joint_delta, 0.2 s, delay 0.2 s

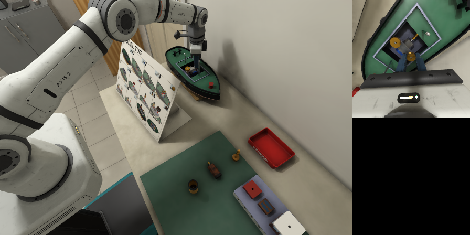R joints -12 70 49 0 61 57, 774 157 104, 0 1 -100, 70 71 0, 24. Torso joints 604. Base. Camera 307 -386 675, 28 50 -82, 79 -60 -10

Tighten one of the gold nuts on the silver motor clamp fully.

R500498504500498575489 B500500500
